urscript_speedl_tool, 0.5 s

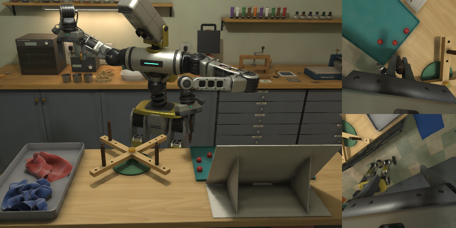R -470 353 1475, 0 100 0, -97 0 26, 110. L 94 611 1213, 13 97 -21, -87 1 -49, 15. Base. Camera 761, 0 40 92, 100 -1 0

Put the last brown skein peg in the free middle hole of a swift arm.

speedl(in_tool([0.000, 0.000, 0.000, 0.00, 0.00, 0.00]), a=5) # right
rq_move(0) # right
speedl(in_tool([-0.165, 0.146, -0.042, -0.04, 0.00, 0.14]), a=5) # left
rq_move(254) # left
set_base([0.000, 0.000, 0.000])
